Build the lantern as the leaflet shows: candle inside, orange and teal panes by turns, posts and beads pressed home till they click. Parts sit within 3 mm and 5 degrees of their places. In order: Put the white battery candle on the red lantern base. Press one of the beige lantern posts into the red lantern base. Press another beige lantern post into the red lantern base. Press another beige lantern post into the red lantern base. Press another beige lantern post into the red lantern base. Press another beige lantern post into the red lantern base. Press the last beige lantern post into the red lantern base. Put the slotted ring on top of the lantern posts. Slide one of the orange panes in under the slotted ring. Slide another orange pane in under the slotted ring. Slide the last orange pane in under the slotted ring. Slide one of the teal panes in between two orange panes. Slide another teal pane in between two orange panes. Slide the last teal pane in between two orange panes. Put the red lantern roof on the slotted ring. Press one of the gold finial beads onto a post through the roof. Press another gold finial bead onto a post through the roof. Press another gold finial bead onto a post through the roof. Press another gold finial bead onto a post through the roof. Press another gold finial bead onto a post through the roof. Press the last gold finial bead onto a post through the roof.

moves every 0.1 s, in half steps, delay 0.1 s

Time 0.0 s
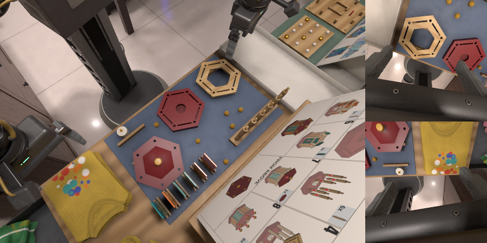C569 R435603264500600500441500419110e379509285 L540614356500600500442500419110e534539416

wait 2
R495498497
R489498493
R480496489499500498500
R473494485499500496500
R465494483499500496500
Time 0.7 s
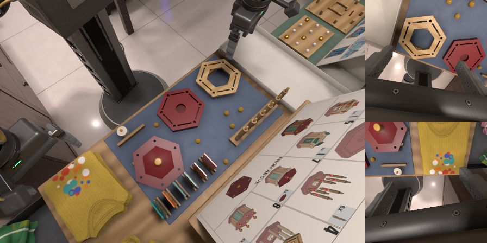C569 R431602262502600500441501419110e374509284 L540614356500600500442500419110e534539416

R459496482499498494500e452504503
R453498481499498494500
R447502481499498494500
R443506482500498492500e433516504
R438510483500496490500
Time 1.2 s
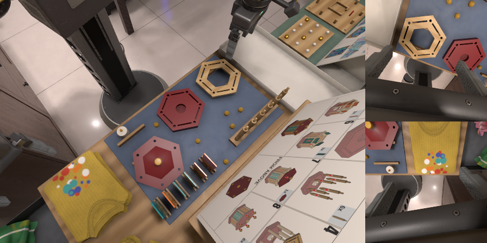C569 R418602257508600500443504418110e359512285 L540614356500600500442500419110e534539416

R439516489502494490500
R441526496502492490500
R447534499503490488500
R453540507505486487500
R461548515508482485500
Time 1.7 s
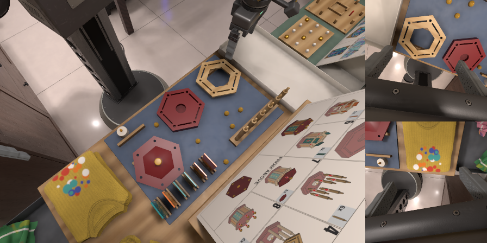C569 R403610256520598504452513414110e338524285 L540614356500600500442500419110e534539416

R472556522508480485500
R485562529506476483500e448578494
R499564539506472483500e455588489
R515566547507466481500e469594484
R531564553505462479500e482596479
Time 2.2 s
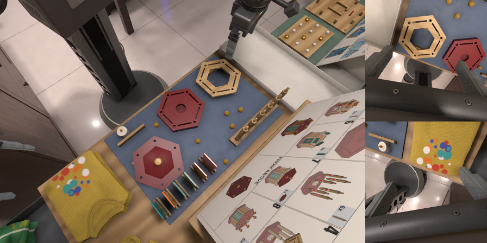C569 R401626265533593517477525406110e325546283 L539614356500600500442500419110e534539416

R544562558503458478500e495596476
R555556563501454478500e513592472
R566550569501450478500
R573540571497446477500
R572534575495444478500
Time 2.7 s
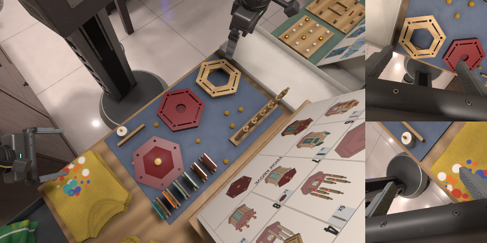C569 R416641282540585535526526407110e330570275 L540614356500600500442500419110e534539416

R574524576491442477500e562572464
R570514575489440477500e572542464
R569506572485436478500e585522463
R562504568482434479500e591512464
R553502562480436481500e592504469
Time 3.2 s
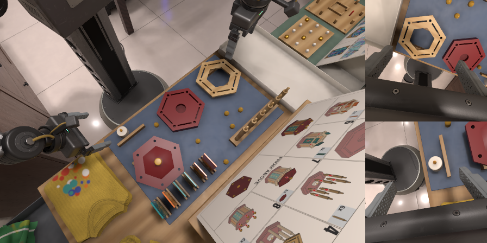C569 R435645302533582547576506436110e350581265 L540614356500600500442500419110e534539416

R544496556478438482500e590490474
R534494547477438484500e592476479
R526496537475440486500e589466482
R520496527474442490500e586458486
R514492518473444491500e580450493
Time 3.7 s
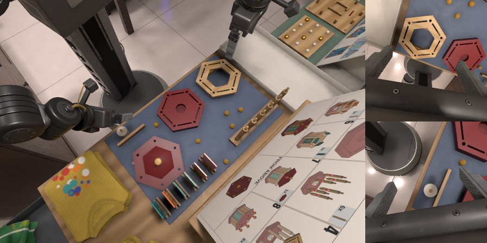C569 R444644313518589543598485489110e374575260 L540615356500600500442500419110e534539416

R509490506473448493500e570442498
R504490499473450493500e565438505
R499492494472456497500e558440508
R499488487474458498500e554438513
R498488483475462500500e546442513
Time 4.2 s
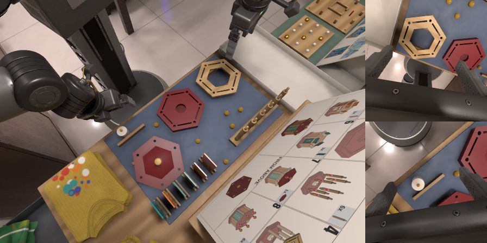C569 R445642313507597525592484537110e391559262 L540614356500600500442500419110e534539416

R497486479477466501500e539442516
R495488478479472503500e533448516
R495486478481476502500e528452519
R495488478483478502500
R496488481485482503500e517464514
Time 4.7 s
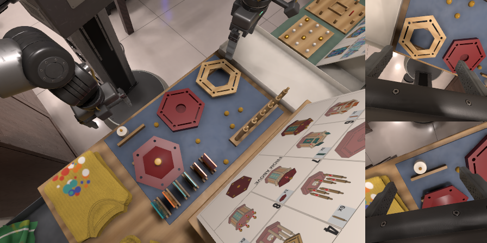C569 R444638307502600507579494562110e399546266 L540614356500600500442500419110e534539416

R496490485487486503500
R497492489491490502500e510476511
R498494493496494501500
hold
hold
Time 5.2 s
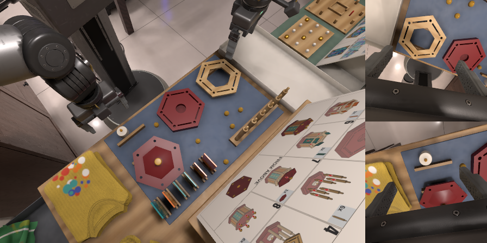C569 R443636304500600500573500568110e401541268 L540614356500600500442500419110e534539416

hold
hold
R500508500498500500495
R500518500498500500482
R500534500500500500500
R500546502500500500466
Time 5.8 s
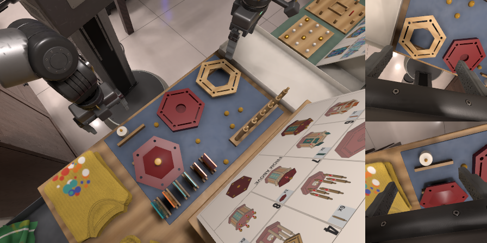C569 R443639304500600500573500568100e402542268 L540614356500600500442500419110e534539416

R500558500500500500500
R500568500500500500477e522546493
R500570500
R500568500
R498560501
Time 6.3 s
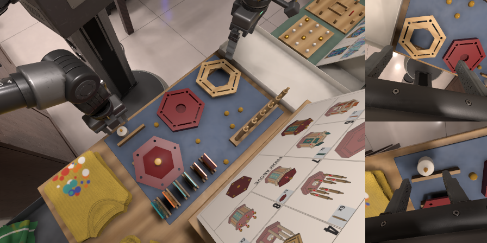C569 R443656304499600500573500568055e408554266 L540614356500600500442500419110e534539416

R498552501
R502542500e503542495
R502534500
R500524500500500500503
R498516500
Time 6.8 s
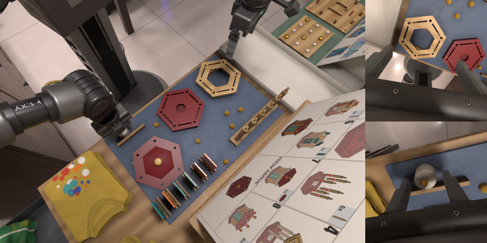C569 R443669304499600500573500568055e410567265 L540614356500600500442500419110e534539416

hold
hold
R500500500500500498496
hold
hold
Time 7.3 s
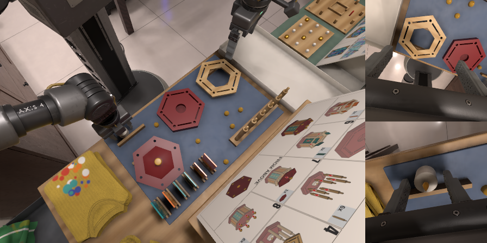C569 R443670304500600500573500568056e409567265 L540614356500600500442500419110e534539416

hold
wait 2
R500498500500500500497
hold
R500500500500500500497
hold
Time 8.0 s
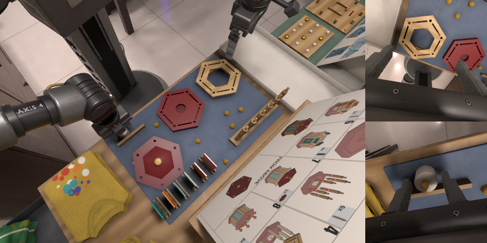C569 R443670304500600500573500568048e409567265 L540614356500600500442500419110e534539416

R500500500500500500497
hold
R500500500500500500497
hold
R500500502500500500497
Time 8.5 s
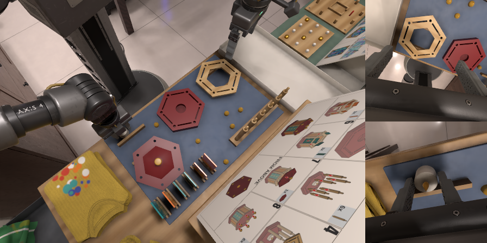C569 R443670304500600500573500568042e409567265 L540614356500600500442500419110e534539416

hold
R500498500500500500497
hold
R500500500500500500497
hold
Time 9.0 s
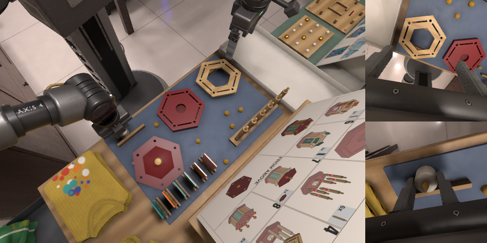C569 R443670304500600500573500568036e409567265 L540614356500600500442500419110e534539416

R500500500500500500497
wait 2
R500490502
R500478502
R501460502
R501448502500502502500
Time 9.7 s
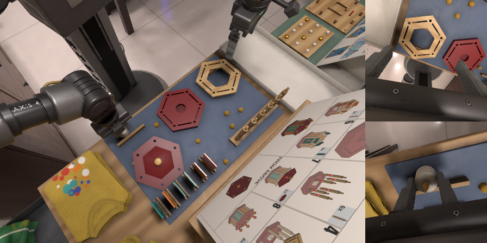C569 R443665304500600500573500568036e409564265 L540614356500600500442500419110e534539416

R511446507500506500500
R520452511500510500500
R534470514500520500500
R543486519500528502500e546482521
R548496522500532502500
